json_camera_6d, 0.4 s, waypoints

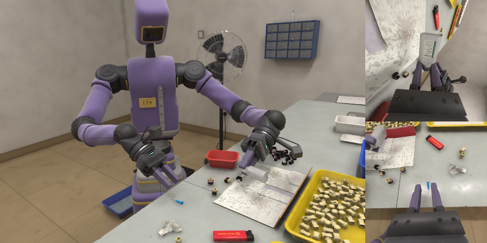R -30 150 644, 70 64 -31, -58 27 -77, 21. L 163 120 668, -58 69 -44, -41 -71 -57, 16. Camera 1139, -4 -95 -30
{"right": {"position": [-0.030, 0.150, 0.644], "rotation": [0.413, -0.716, -0.563, -0.582, 0.268, -0.768], "gripper": 0.021}, "left": {"position": [0.163, 0.120, 0.668], "rotation": [0.705, 0.154, -0.693, -0.408, -0.711, -0.573], "gripper": 0.016}}

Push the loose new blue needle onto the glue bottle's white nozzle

{"right": {"position": [-0.020, 0.172, 0.638], "rotation": [0.403, -0.720, -0.565, -0.588, 0.270, -0.763], "gripper": 0.024}, "left": {"position": [0.163, 0.120, 0.668], "rotation": [0.704, 0.155, -0.693, -0.407, -0.711, -0.573], "gripper": 0.000}}
